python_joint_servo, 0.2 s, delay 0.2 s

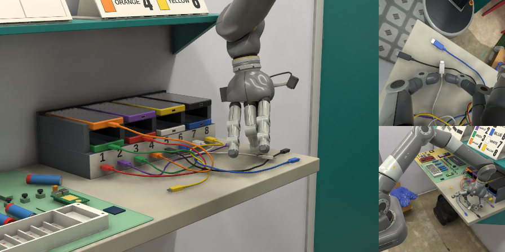R joints -35 57 -43 90 -113 -82 60, 585 88 16, -29 7 -96, -48 85 21, 10, tips 0 -18 158, 30 124 157, 0 16 160, -30 125 156. Torso joints 780. Camera -204 1061 352, 70 -68 -22, -70 -72 -1
arm.servo_j([-0.620, 1.002, -0.754, 1.564, -1.971, -1.431, 1.052])
arm.gripper.move(0.010)
arm.move_thumb(0.000, -0.018, 0.158)
arm.move_index(0.030, 0.124, 0.157)
arm.move_middle(0.000, 0.016, 0.160)
arm.move_ring(-0.030, 0.125, 0.156)
torso.move(0.780)

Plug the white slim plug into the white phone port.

arm.servo_j([-0.618, 1.011, -0.751, 1.564, -1.968, -1.421, 1.044])
arm.gripper.move(0.011)
arm.move_thumb(0.000, -0.017, 0.158)
arm.move_middle(0.000, 0.015, 0.160)
